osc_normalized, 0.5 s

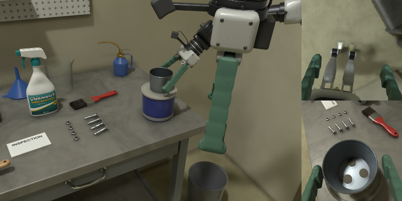R 556 -631 150, 61 34 -72, 48 -88 0, 124. L 351 -55 398, 0 0 -100, 0 -100 0, 124. Camera 364 306 627, 20 -84 -51, -96 -26 4

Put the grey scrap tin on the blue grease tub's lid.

[-0.089, -0.050, 0.097, 0.000, 0.000, 0.000, -0.99, 0.000, 0.000, 0.000, 0.000, 0.000, 0.000, -1.00]
